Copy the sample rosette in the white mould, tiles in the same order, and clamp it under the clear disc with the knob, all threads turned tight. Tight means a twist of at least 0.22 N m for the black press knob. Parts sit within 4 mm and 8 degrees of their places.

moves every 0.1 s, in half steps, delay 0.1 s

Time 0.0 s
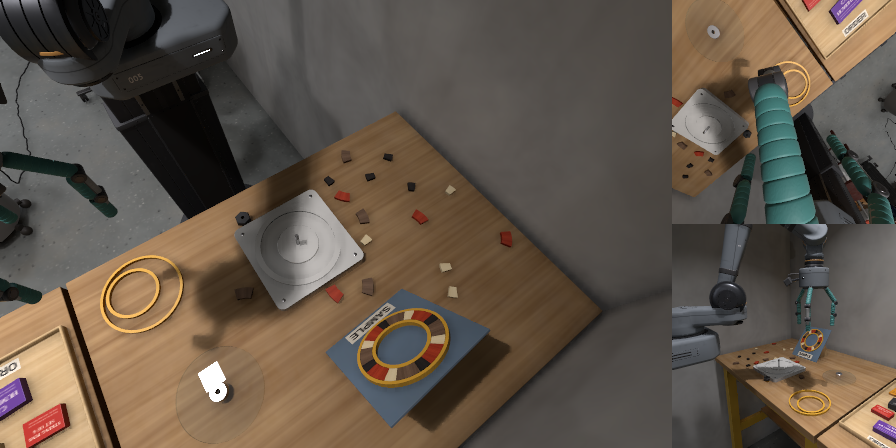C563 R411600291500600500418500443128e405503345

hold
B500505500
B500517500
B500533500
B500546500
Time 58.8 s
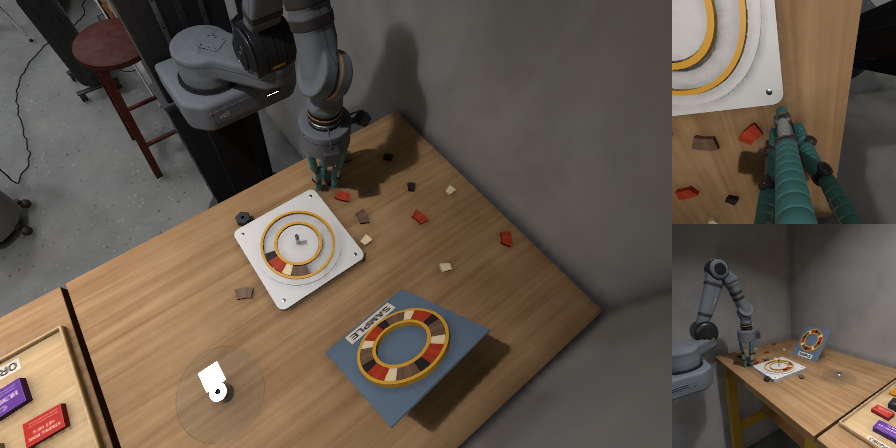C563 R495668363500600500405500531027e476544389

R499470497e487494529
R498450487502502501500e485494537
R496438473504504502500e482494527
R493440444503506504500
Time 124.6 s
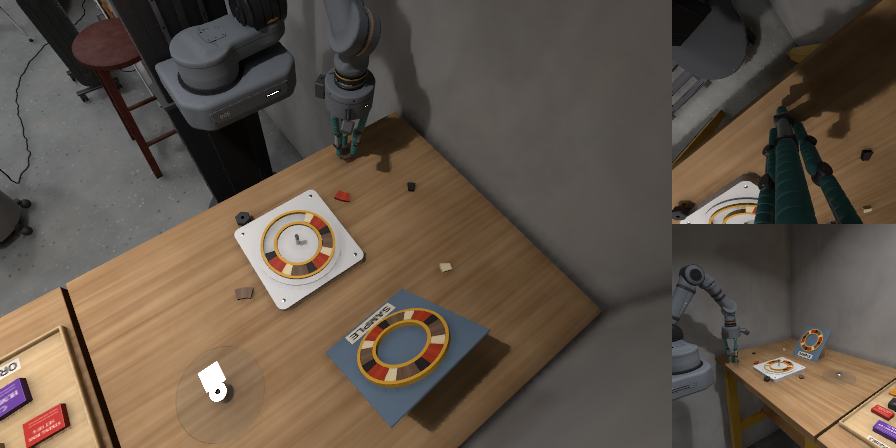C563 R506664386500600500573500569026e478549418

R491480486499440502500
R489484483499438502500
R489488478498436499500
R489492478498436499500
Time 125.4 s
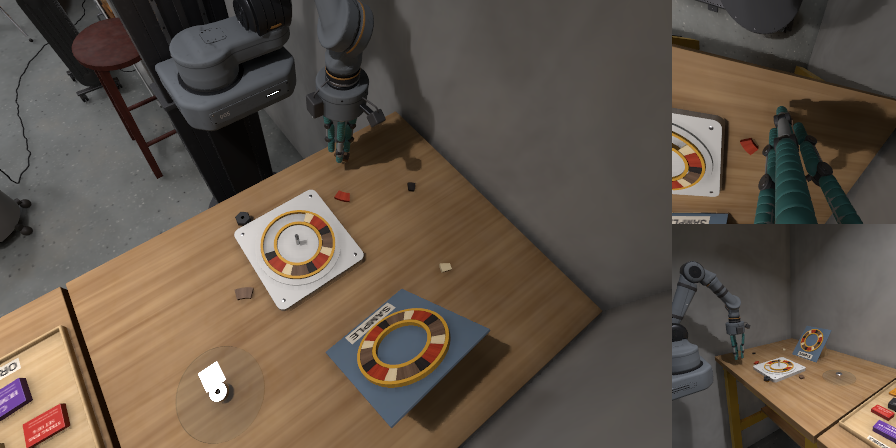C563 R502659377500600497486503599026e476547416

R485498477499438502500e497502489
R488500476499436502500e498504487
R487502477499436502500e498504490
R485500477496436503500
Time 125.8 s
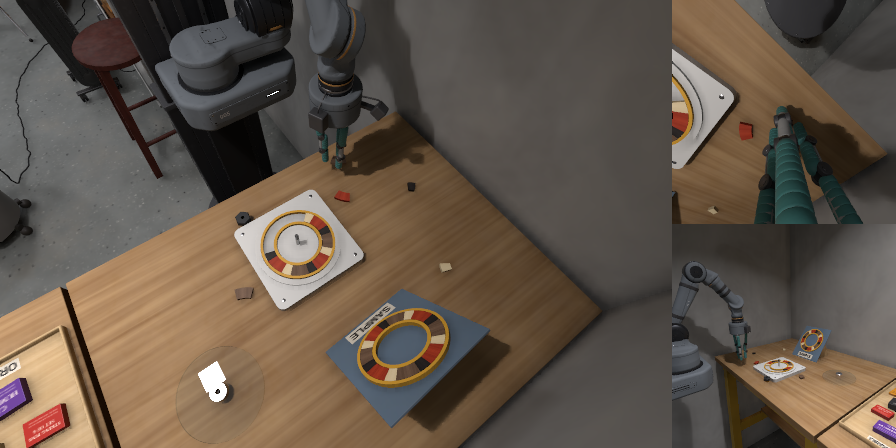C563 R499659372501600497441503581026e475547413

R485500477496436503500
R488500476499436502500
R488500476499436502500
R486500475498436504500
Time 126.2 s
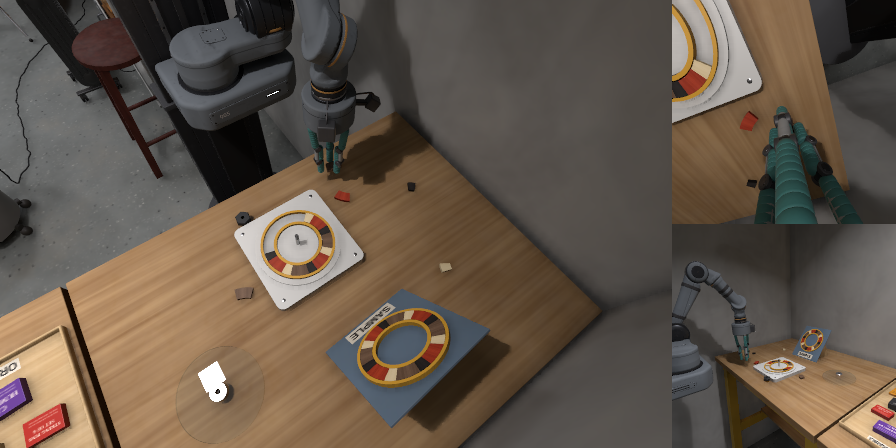C563 R496659367501600496410503544026e475547410

R486500475498438504500
R488500476498436504500
R488500476498436504500
R488500476498436504500
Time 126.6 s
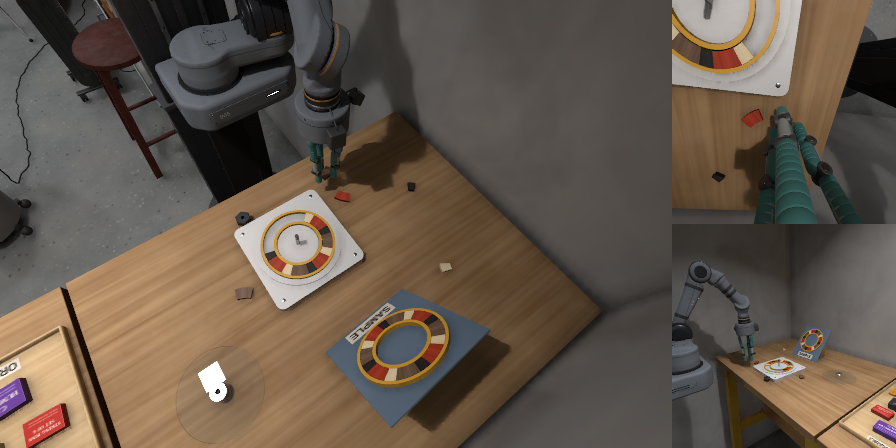C563 R493659361501600495400500497026e474547406

R488500476498436504500
R486500475498438504500
R485500477498438504500
R485500477498438504500
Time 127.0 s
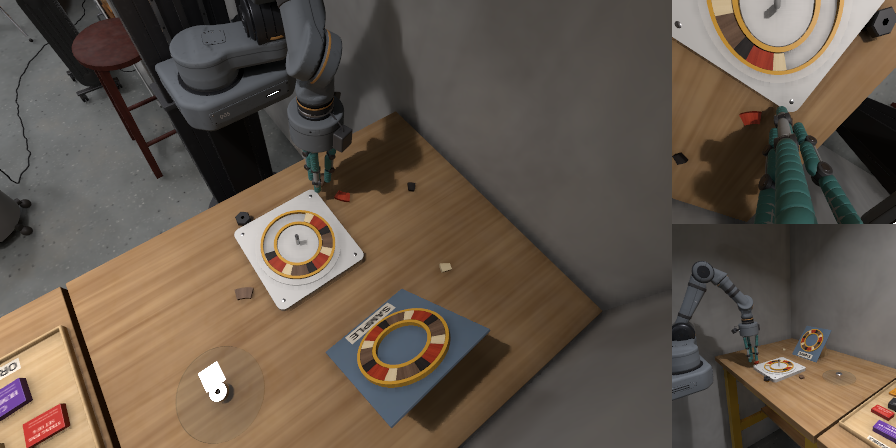C563 R490659356501600494413498450026e474547403

R488500476498436504500
R488500476498436504500e497506489
R488500476497438505500
R487500477495436504500
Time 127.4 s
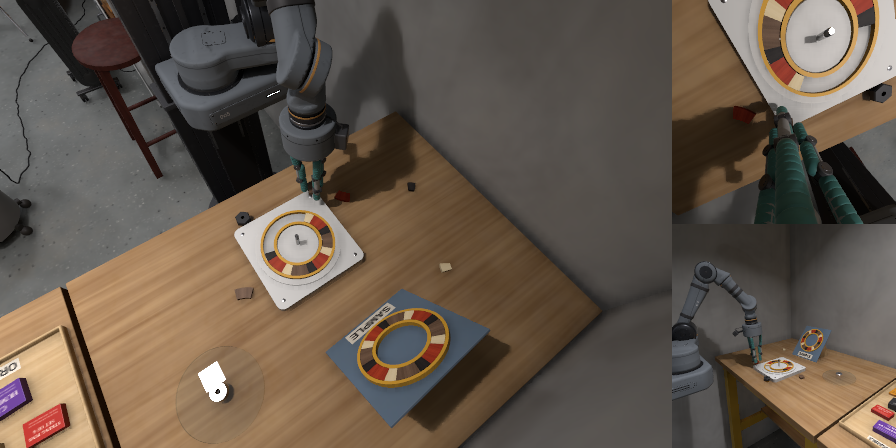C563 R487659351501600493446495416026e473548400

R488500476497436505500
R486500475497438505500
R486500475497438505500
R488500476497436505500
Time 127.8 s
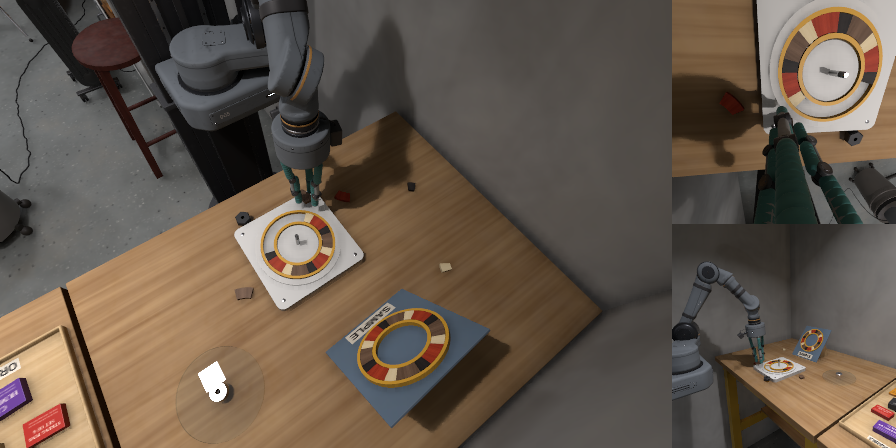C563 R484659345501600491492491401026e472548396

R488500476497436505500
R486500475497436505500
R485498477497436505500
R487500477497440505500
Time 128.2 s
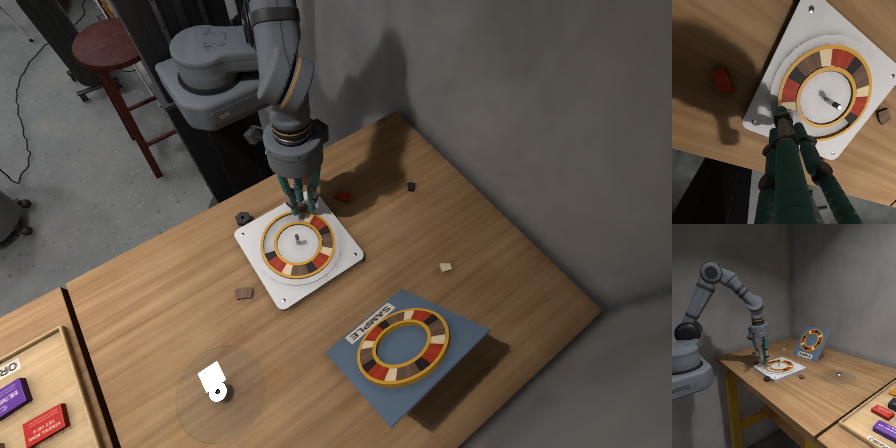C563 R481659340502600490540490409026e471548392

R492506485497452505500
R497510492498468504500
R499506497498484504500
R500502500
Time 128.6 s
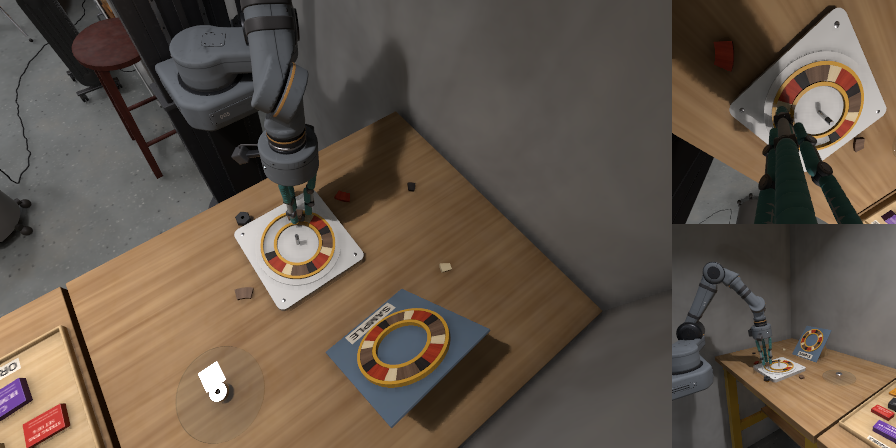C563 R480660337501599489563491423026e471549390

hold
hold
R500506500501498498500
R497510501
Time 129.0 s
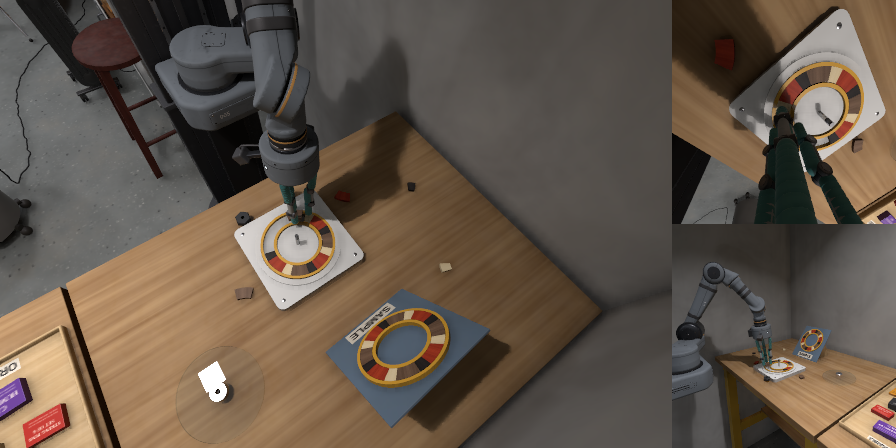C563 R480661338502599489563491423026e471549389

R498510499500498500500
R500506500
R500504504
R499502506502502501500
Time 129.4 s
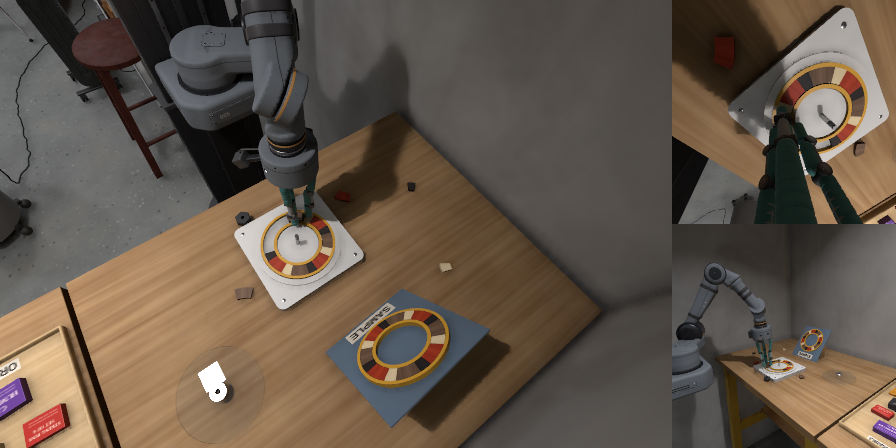C563 R480662338502599489564491424026e471549389

R501502503506504501500
R504504497511508501500
R506506497512510502500
R505504498509510500500e505514482
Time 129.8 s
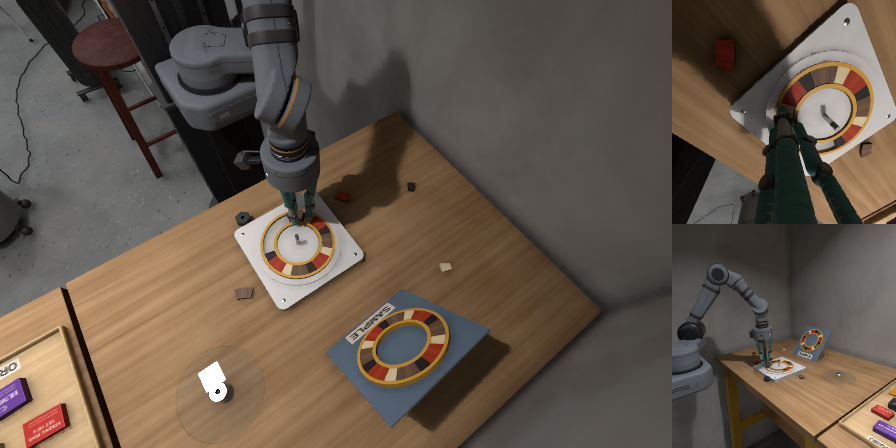C563 R481663338500600496560497420026e472551384

R504500500504506500500
R502500501
hold
hold
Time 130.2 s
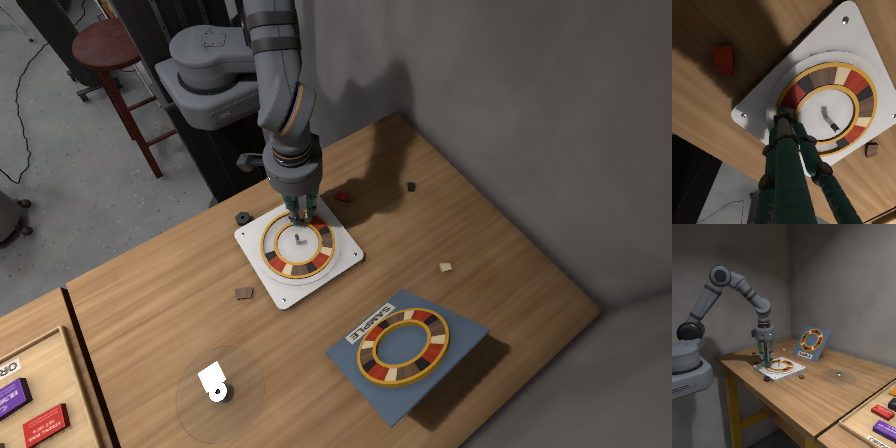C563 R481663338500600498558499418026e473552384

R500500500500500500514
R500500500500500500507
hold
hold
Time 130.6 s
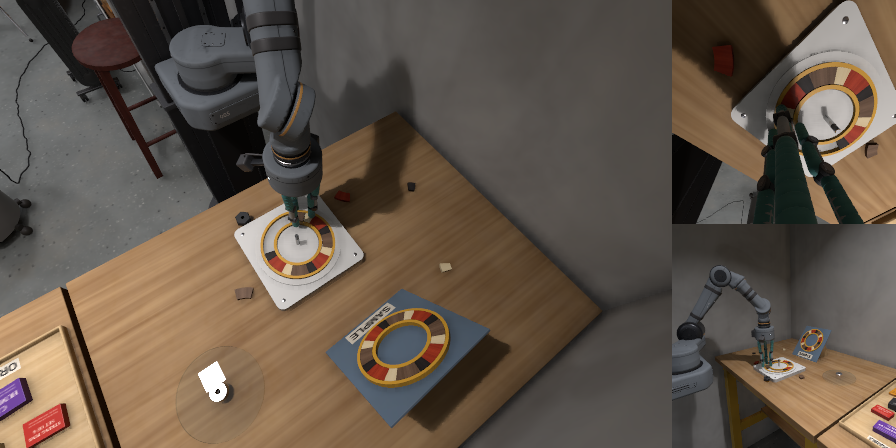C563 R481663338500600498558499418034e473552384

R502498501
R504488502
R513480505500502500503
R539484511
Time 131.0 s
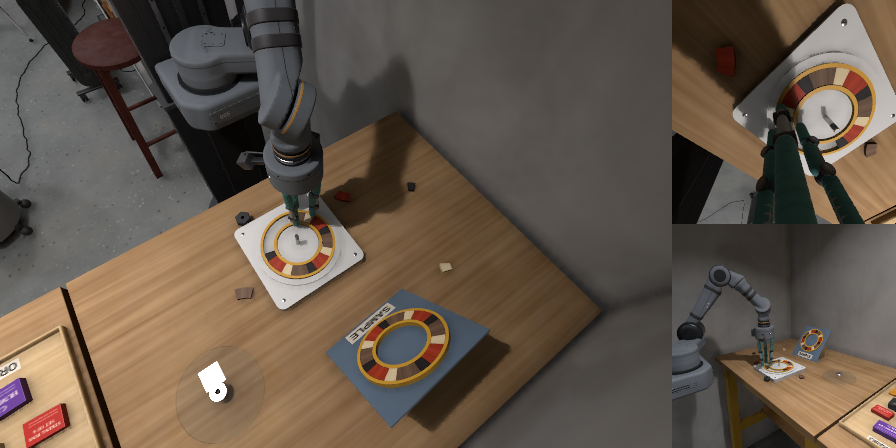C563 R483661338500600498557499418034e473551385

R566494521500504500500
R586500529500506500500
R598500533503508499500
R603500536503508499500
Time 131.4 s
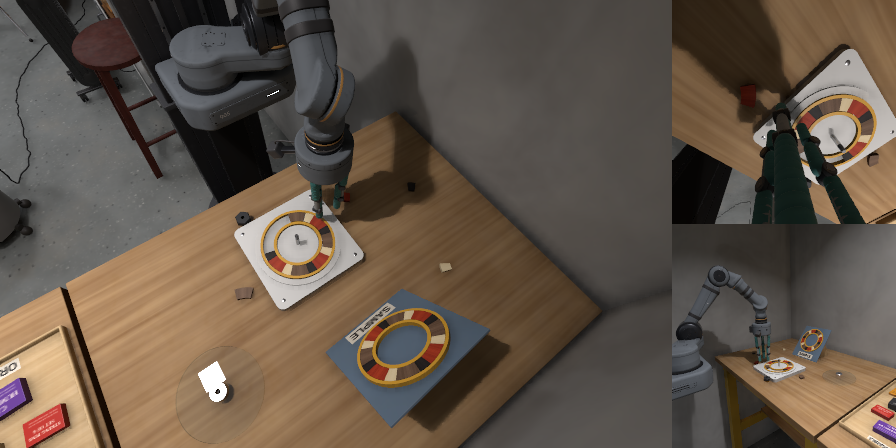C563 R500660344500600499554499416037e481552389

R603502536501506498500
R603500536499506497500
R603500536501506498500
R603498536501506498500e551526515
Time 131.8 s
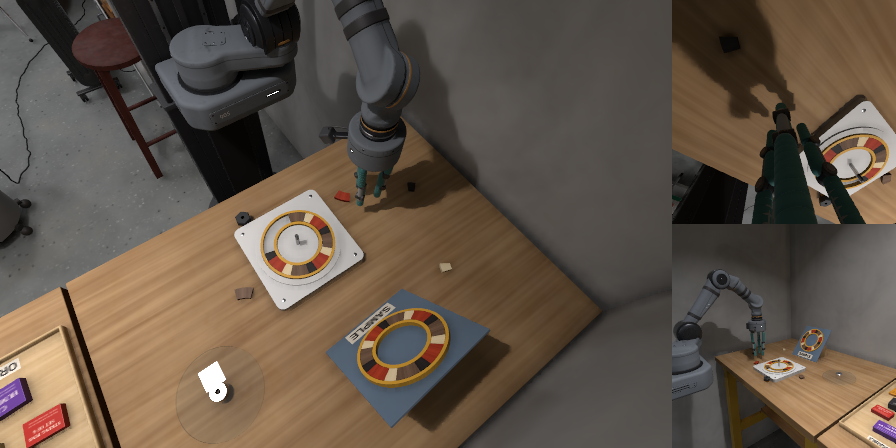C563 R523660352499600499549500413037e492556392

R600500534501508498500
R592500532501506498500
R579500525499504497500
R563508517499504497500
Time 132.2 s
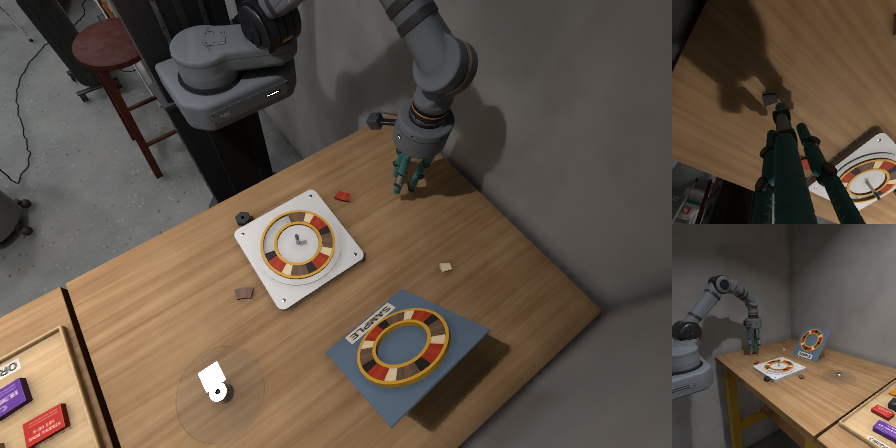C563 R543660359499600500545500411037e503561394

R545516512501504498500
R523518508
R506518501
hold
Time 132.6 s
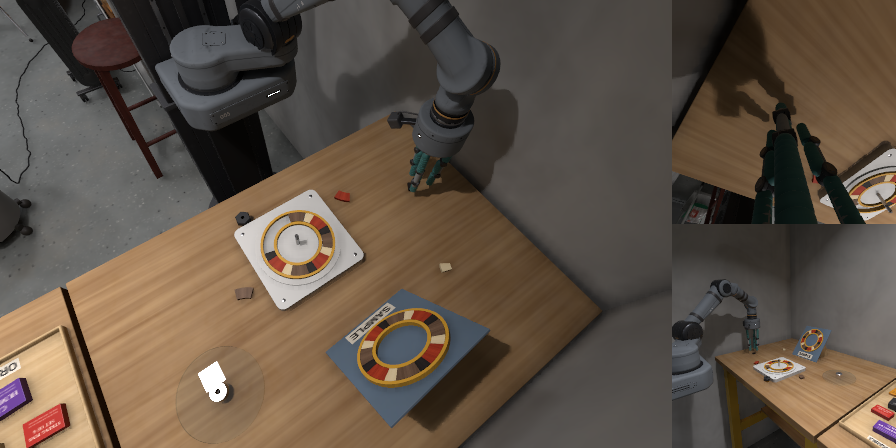C563 R549663361499600500543501410037e507565394

hold
R500500500
hold
R500502500
R500510500
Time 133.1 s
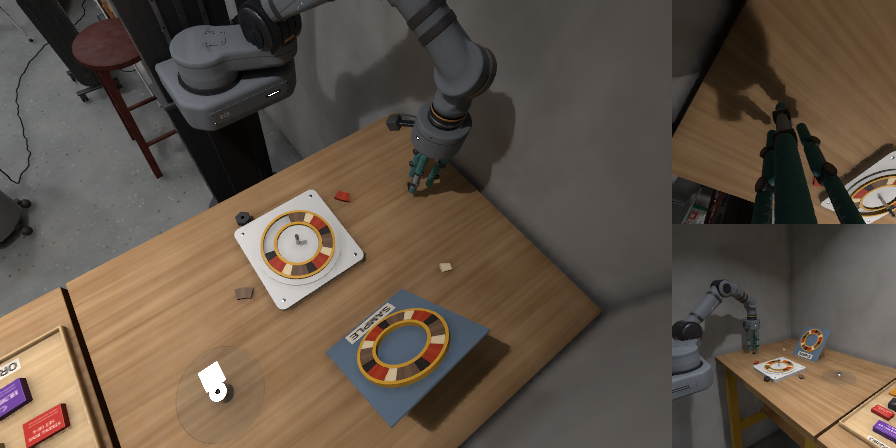C563 R549664361500600500544500410037e507565394

R500518500
R500520500
R500516500
R500508500
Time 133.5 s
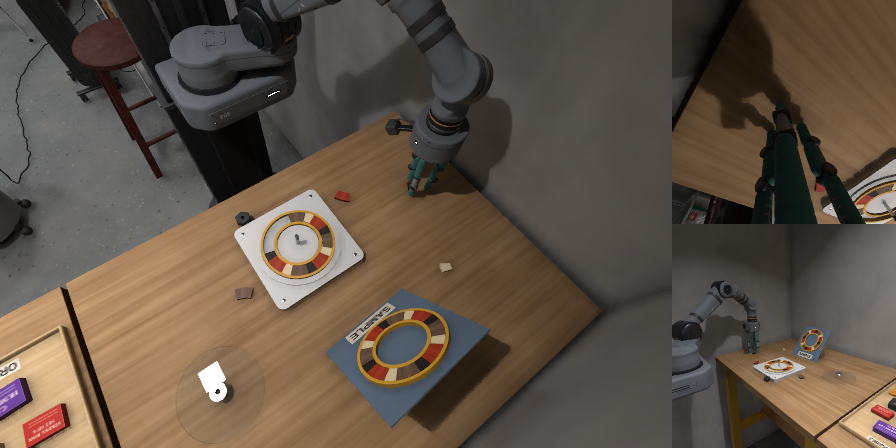C563 R549668361500600500543500410037e508567393

hold
hold
R500500500500502500487
hold
hold
